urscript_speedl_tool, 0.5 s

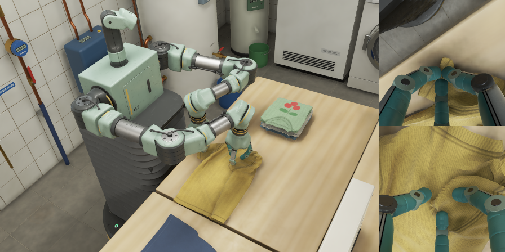R 81 1067 1024, -9 99 8, 58 11 -81, 32, tips 0 -24 147, 21 12 146, -20 12 146. L -52 1083 1106, 0 100 0, 63 0 78, 3, tips 0 9 147, 7 -5 148, -9 -6 147. Base. Camera 1900, -6 65 75, 100 9 0

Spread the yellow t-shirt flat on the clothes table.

speedl(in_tool([-0.001, -0.001, 0.005, 0.00, 0.00, 0.00]), a=5) # right
rq_move(198) # right
set_thumb([0.000, 0.000, 0.000]) # right
set_index([0.000, 0.000, 0.000]) # right
set_middle([0.000, 0.000, 0.000]) # right
speedl(in_tool([0.000, 0.000, 0.000, 0.00, 0.00, 0.00]), a=5) # left
rq_move(255) # left
set_thumb([0.000, 0.000, 0.000]) # left
set_index([0.000, 0.000, 0.000]) # left
set_middle([0.000, 0.000, 0.000]) # left
set_base([0.000, 0.000, 0.000])
